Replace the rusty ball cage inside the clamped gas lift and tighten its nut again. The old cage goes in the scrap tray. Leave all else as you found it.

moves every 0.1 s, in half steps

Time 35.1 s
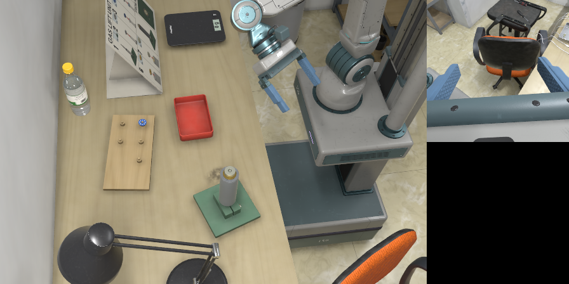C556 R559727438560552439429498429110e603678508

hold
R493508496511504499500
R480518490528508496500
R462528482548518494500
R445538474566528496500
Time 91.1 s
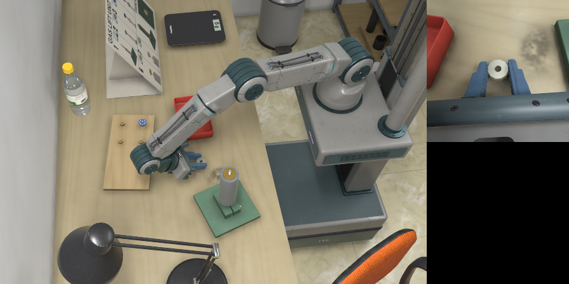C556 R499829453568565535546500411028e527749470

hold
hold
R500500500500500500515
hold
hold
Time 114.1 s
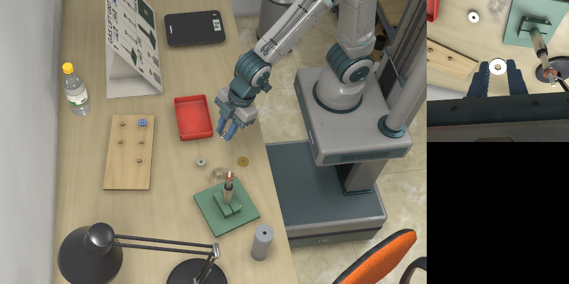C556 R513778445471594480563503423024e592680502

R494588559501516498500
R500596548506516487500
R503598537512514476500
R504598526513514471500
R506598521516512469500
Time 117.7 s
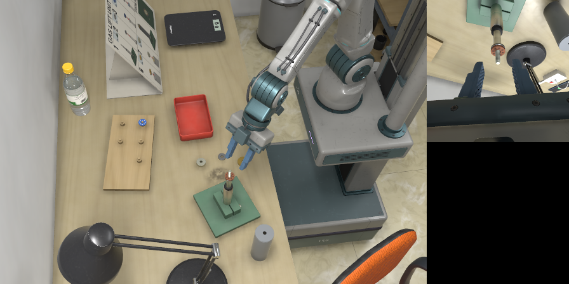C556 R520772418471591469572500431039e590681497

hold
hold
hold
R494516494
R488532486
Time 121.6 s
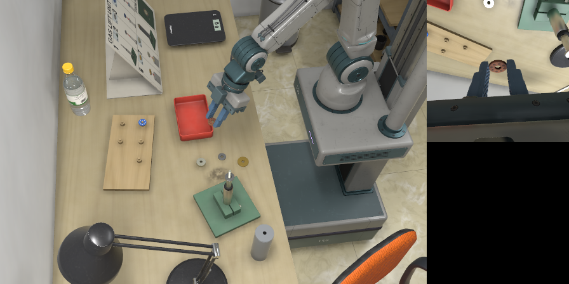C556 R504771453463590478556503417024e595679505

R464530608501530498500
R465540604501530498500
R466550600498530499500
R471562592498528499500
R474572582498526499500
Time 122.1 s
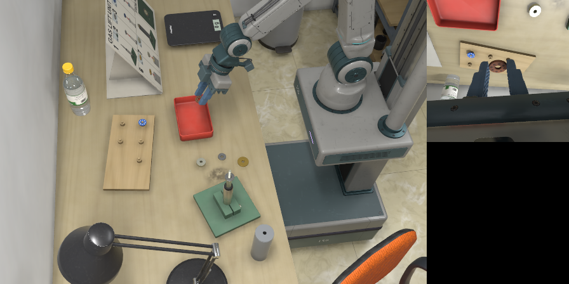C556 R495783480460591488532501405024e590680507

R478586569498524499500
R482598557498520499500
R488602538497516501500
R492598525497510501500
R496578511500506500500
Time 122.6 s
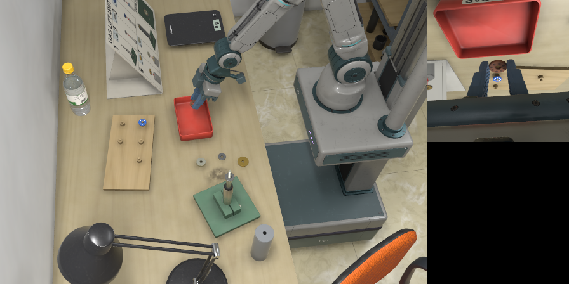C556 R491808493458590493516499401024e571686506

R499554504
R500526500
hold
hold
hold
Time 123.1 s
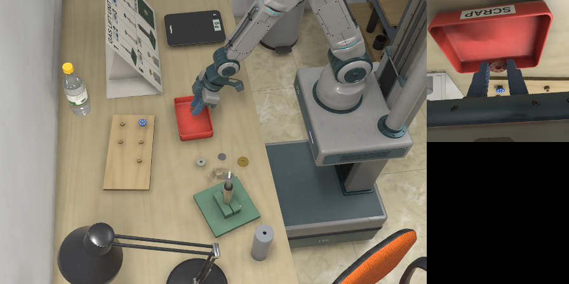C556 R491815494458591494514500401024e565689505

R497518501
R495538503
R492556506
R492560506
R495550503
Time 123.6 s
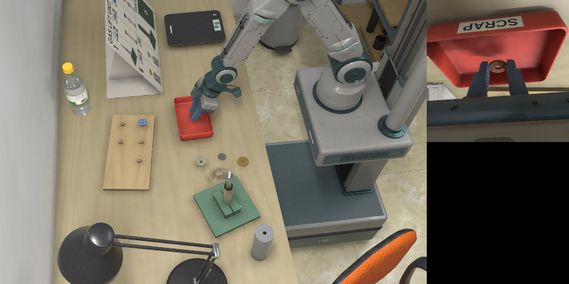C556 R489825495458591494514500401024e556695505

R498534499499500502515
R502516501
R502506501
hold
hold
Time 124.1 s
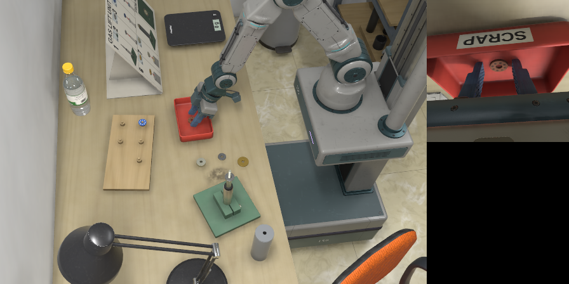C556 R489830495457590493514500401039e552697504

hold
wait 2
R500478500
R500452500
R496420501
R485402500
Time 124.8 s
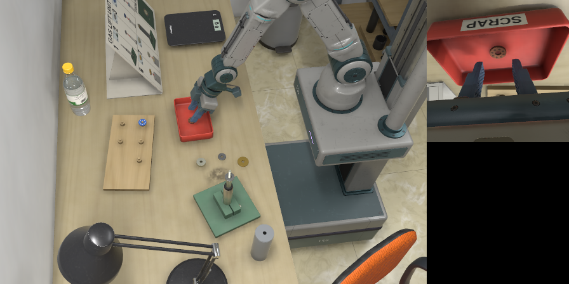C556 R489821495458590493514500401039e560692505

R466398495
R446408491
R421434485501500498500
R403458482
R393490479
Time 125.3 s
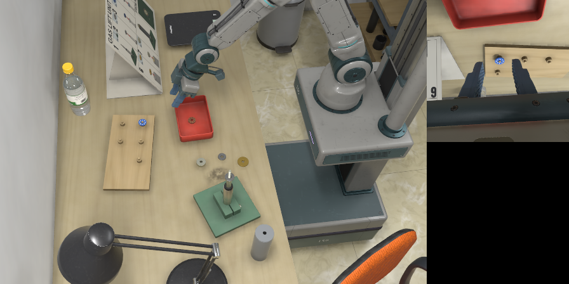C556 R472800492458591493515499401039e564690506

R395516480
R413550483
R438572489
R468570494
R488550498
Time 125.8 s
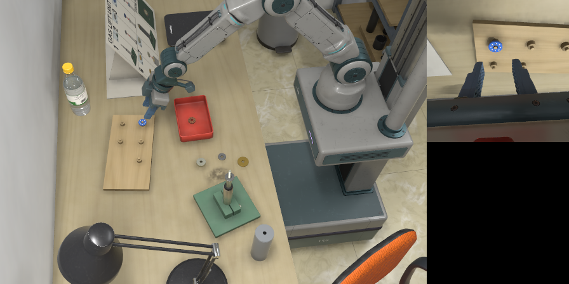C556 R453812488459591493515499401039e545703503

R498526499
hold
R502502501
hold
hold
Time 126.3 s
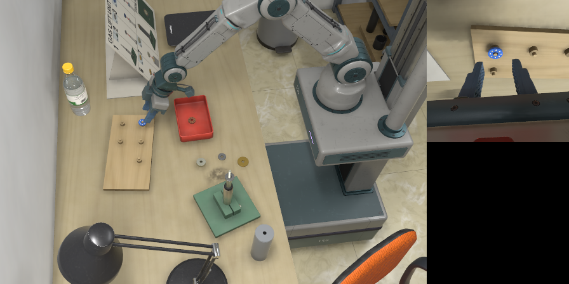C556 R453815488458591493515499401039e544705502

hold
R491514501
R483530501
R481540500
R485540500
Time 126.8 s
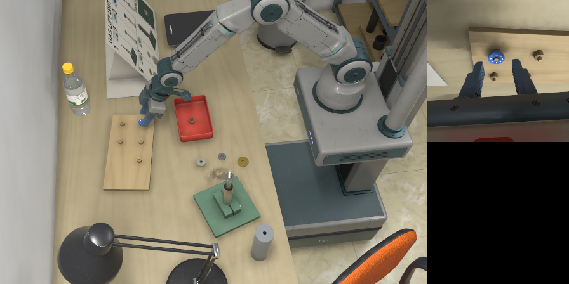C556 R450822488458591493514499401039e540709502

R494532500
R497524501
R500512500
hold
hold
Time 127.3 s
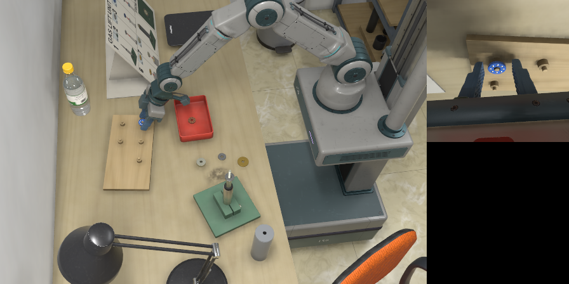C556 R449826488458591493514499401039e537712502

R500498500500500500461
hold
hold
hold
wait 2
R500484500
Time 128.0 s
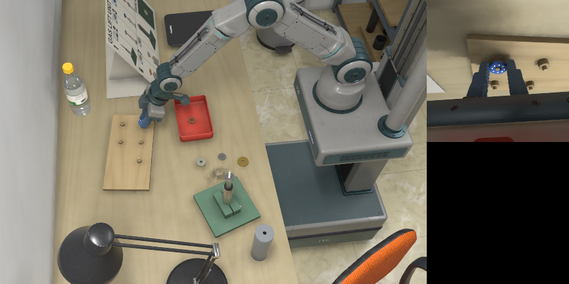C556 R449826488458591493514499401024e537712502

R500468500
R502462501
R500468500
R500482500
hold
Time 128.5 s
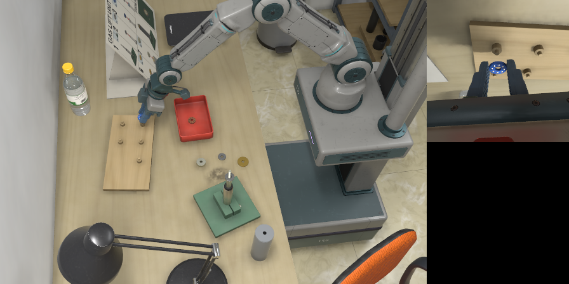C556 R449818488458591493515499401024e541708502

hold
R500476500
R503450499500498500500
R508422494502496501500
R512406487502494501500
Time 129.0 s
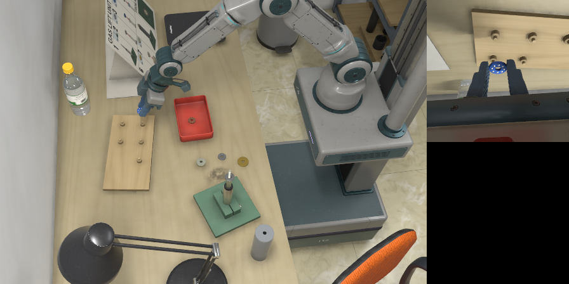C556 R450807487458590493516500401024e545704503

R522398476502490501500
R532400466502486501500
R541408456504484499500
R548418448504482499500
R557428438502480501500
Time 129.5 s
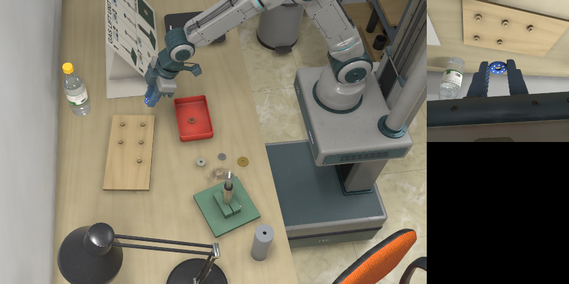C556 R460782476459590490530503405024e560692502

R563438432502478501500
R567448429504478501500
R568458425503476499500
R573466422503476499500
R573472420502476501500
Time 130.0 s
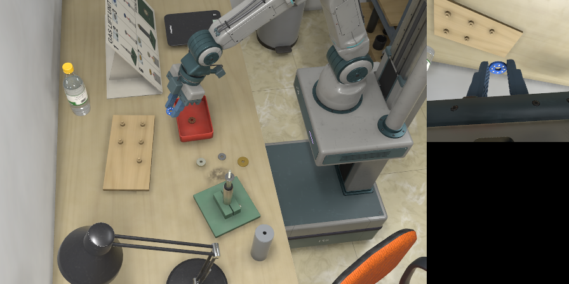C556 R479770456461590483550505413024e575685501

R576478419500476500500
R576482417500478500500
R576488417498478499500
R576492417499480497500
R576494419497482497500
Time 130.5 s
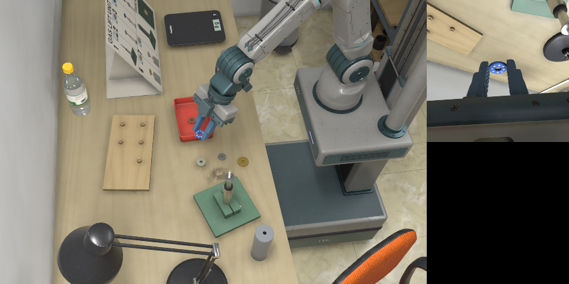C556 R499766434465591476566505425024e585682499

R576498419497484497500
R576502419495488496500
R570506426495492496500
R551510445495494496500
R532512464
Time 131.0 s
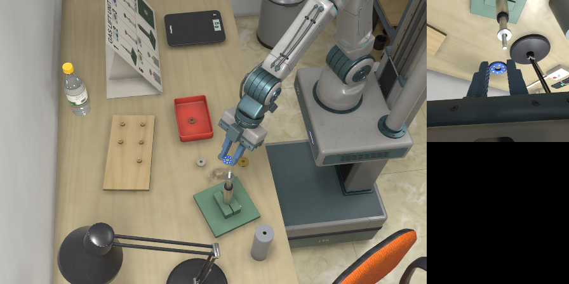C556 R516768416470590469572500431024e588681496

R516510484
hold
hold
hold
hold
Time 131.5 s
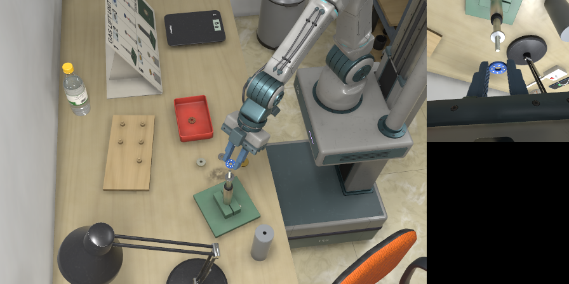C556 R517769415471590469572500431024e588682495

R500514500
R499528497
R499536497
R498532499
R500526500
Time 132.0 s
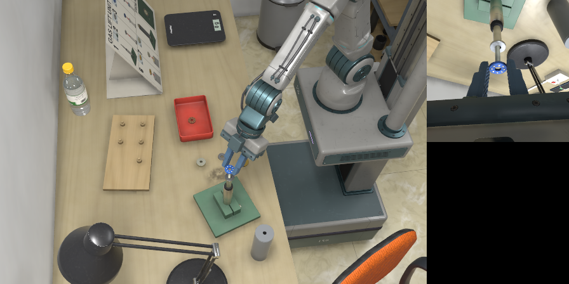C556 R517776415470590469572500431024e586683493

R500520500
hold
hold
R500500500
hold
R500502500
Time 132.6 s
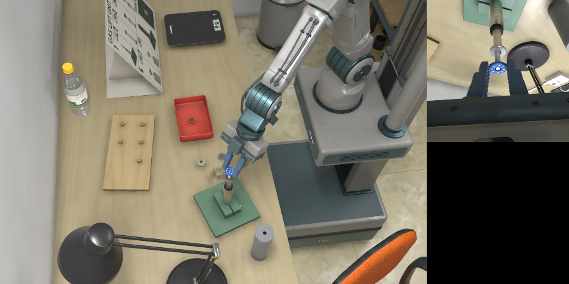C556 R517778415470590469572500431024e585683493

R500514500
R500526500
R500530500
R500526500500500500515
R500516500
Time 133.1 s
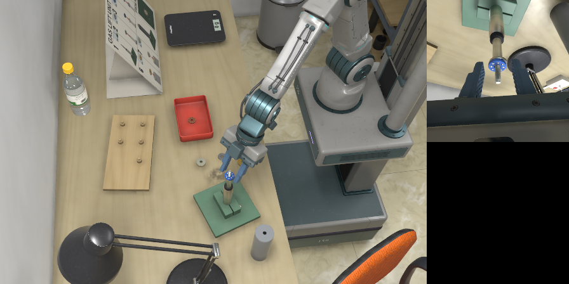C556 R517784415471590469572500431039e583684491

hold
R501500503
hold
hold
hold
R500478500
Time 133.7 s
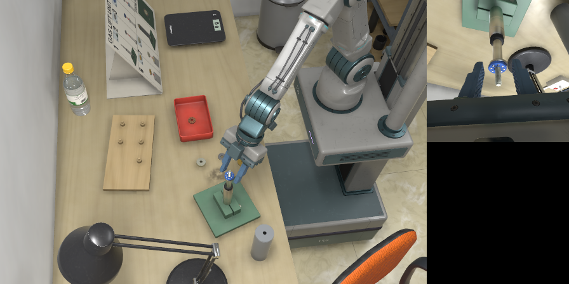C556 R517784415470590469572500431039e582684491

R499454504
R495440528503502499500
R492444558505504497500
R490470585507508498500
R489500601507510498500
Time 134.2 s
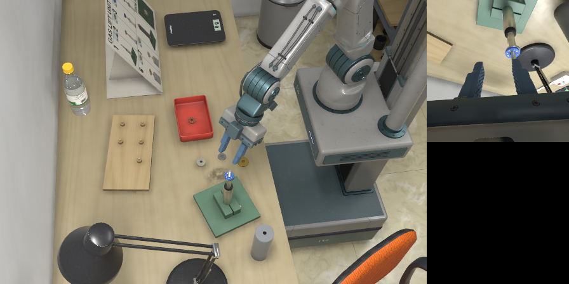C556 R516772426471592473570501429039e590681498

R486528605505514497500
R488546599503516497500
R492566586503516497500
R494580573504518495500
R496590560509518486500
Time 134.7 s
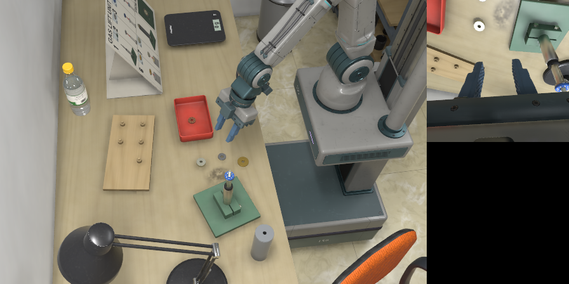C556 R513786450470593480559502419039e590680502

R498594546514516477500
R502594532515514471500
R505592523516512469500
R507592517515508471500
R505590512514506475500
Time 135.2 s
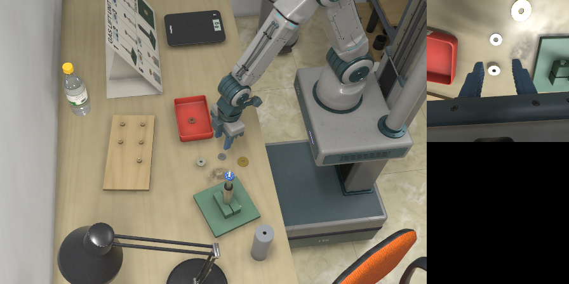C556 R514811458492600495549499413039e569688494

R504572508509504484500
R503548503504502493500
R502524501
R500508500
hold
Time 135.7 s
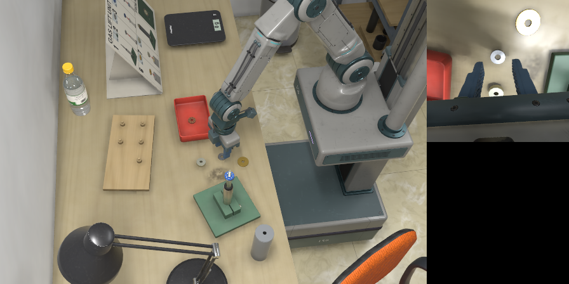C556 R514823459500600500548500412039e560695490

hold
hold
R500514500
R500528500
R501536498
